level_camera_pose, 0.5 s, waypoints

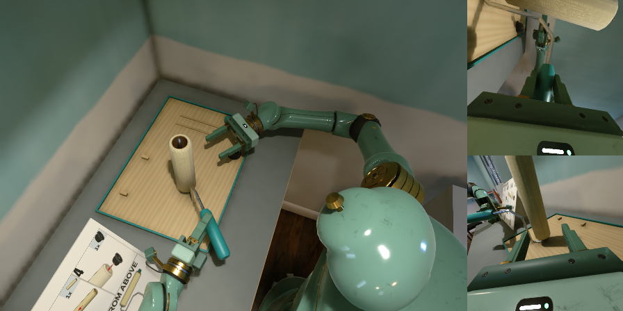R -15 793 532, -83 5 -56, -56 0 83, 64. L -29 761 285, 46 0 89, 0 -100 0, 31. Base. Camera 911, 4 84 53, 100 -5 0
R496698383417505444444500583064 L493690321546500589500400500031 B500500500

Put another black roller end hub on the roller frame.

R517716396409533475473500596056 L493690321546500589500400501021
